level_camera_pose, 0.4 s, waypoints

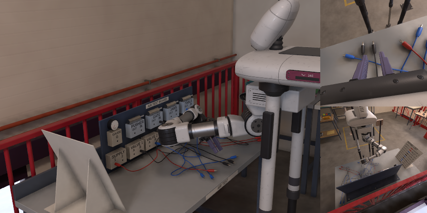R 261 752 1707, 47 77 -43, -67 0 -74, 28. Base. Camera 824, -1 29 96, 100 4 0
R565688677547577457433500426028 B500500500

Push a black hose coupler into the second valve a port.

R573701671545577454428500430028
